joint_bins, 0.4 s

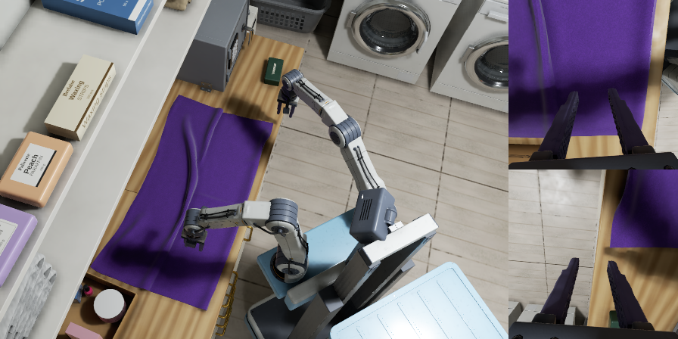R joints -7 46 56 -3 75 53, 843 -125 953, 5 -4 -100, 70 71 1, 40. L joints 54 7 117 1 53 81, 487 462 961, 3 2 -100, -70 -71 -4, 42. Torso joints 619. Camera -146 737 2822, 38 -29 -88, -48 -87 8

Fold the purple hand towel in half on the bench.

121 138 122 132 119 135 127 198 120 153 135 109 53 133 128
